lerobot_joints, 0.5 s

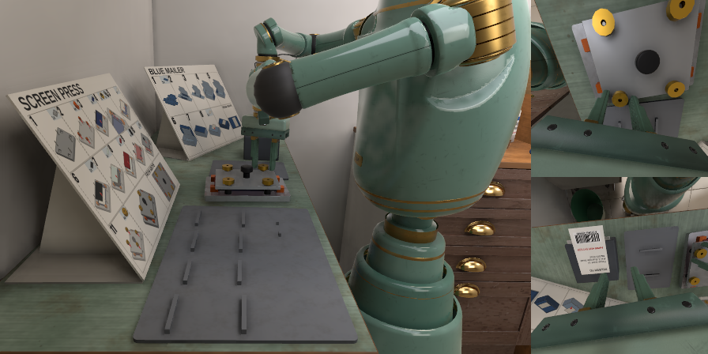R joints 74 72 -65 133 126 -118 92, 361 -299 162, 0 0 -100, -13 99 0, 40. L joints 78 0 -91 94 105 -111 20, 371 -79 56, 0 0 -100, 94 -35 0, 36. Torso joints 303. Base. Camera 429 876 334, -6 -95 -31, -100 5 5
{"right_j1.pos": 74.4, "right_j2.pos": 72.0, "right_j3.pos": -65.5, "right_j4.pos": 133.2, "right_j5.pos": 125.7, "right_j6.pos": -118.4, "right_j7.pos": 91.7, "right_grip.pos": 36, "left_j1.pos": 77.5, "left_j2.pos": -0.2, "left_j3.pos": -90.6, "left_j4.pos": 94.3, "left_j5.pos": 104.7, "left_j6.pos": -110.9, "left_j7.pos": 19.9, "left_grip.pos": 32, "t1.pos": 302.8, "forward.pos": 0.0, "left.pos": 0.0, "turn_left.pos": 0.0}

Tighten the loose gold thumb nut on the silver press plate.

{"right_j1.pos": 74.4, "right_j2.pos": 72.0, "right_j3.pos": -65.5, "right_j4.pos": 133.2, "right_j5.pos": 125.7, "right_j6.pos": -118.5, "right_j7.pos": 91.7, "right_grip.pos": 36, "left_j1.pos": 82.5, "left_j2.pos": -0.4, "left_j3.pos": -95.3, "left_j4.pos": 94.1, "left_j5.pos": 106.2, "left_j6.pos": -104.1, "left_j7.pos": 76.3, "left_grip.pos": 32, "t1.pos": 302.4, "forward.pos": 0.0, "left.pos": 0.0, "turn_left.pos": 0.0}
